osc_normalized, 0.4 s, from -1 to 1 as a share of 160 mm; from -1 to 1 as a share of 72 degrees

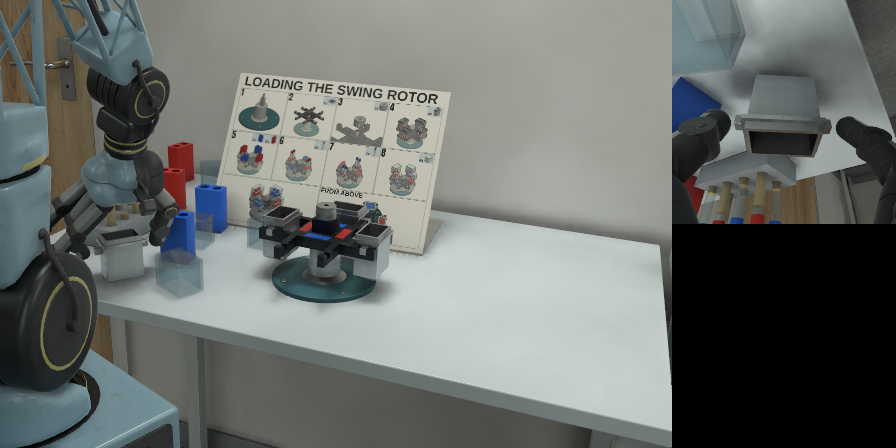R 374 298 62, 9 33 -94, -96 27 0, 94, tips 0 -59 176, 30 122 159, 0 57 178, -30 124 157. Base. Camera -213 -663 514, 70 61 -36, 67 -74 3

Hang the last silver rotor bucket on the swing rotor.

[0.000, 0.000, -0.010, 0.000, 0.000, 0.000, -0.23, 0.000, 0.008, 0.000, 0.000, 0.000, 0.000, 0.000, -0.011, 0.000, 0.000, 0.000, 0.000, 0.000, 0.000, 0.000]
